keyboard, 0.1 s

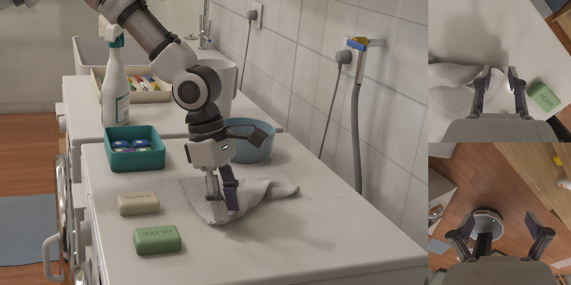R -261 493 81, 0 100 0, -47 0 -88, 96. L 50 456 829, 29 94 -17, -50 0 -86, 35. Camera 502, 2 37 93, 100 -6 0

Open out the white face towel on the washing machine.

L> d3 r8 s6 q1
